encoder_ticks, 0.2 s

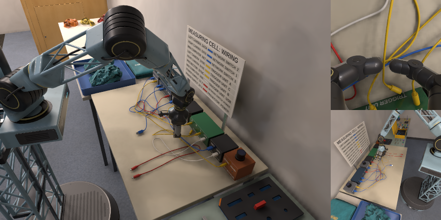R joints 29 57 37 106 -42 36 -48, 681 28 49, -7 12 -99, 16 98 11, 9, tips 0 -17 158, 30 120 161, 0 15 160, -30 121 160. Torso joints 606. Base. Camera 413 -843 909, 19 76 -62, 97 -23 1
2375,2693,2472,3253,1565,2462,1498,9,0,-17,158,30,120,161,0,15,160,-30,121,160,606,0,0,2048

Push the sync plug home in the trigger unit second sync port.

2368,2701,2461,3255,1557,2449,1504,14,0,-19,159,30,124,158,0,17,160,-30,125,157,606,0,0,2048
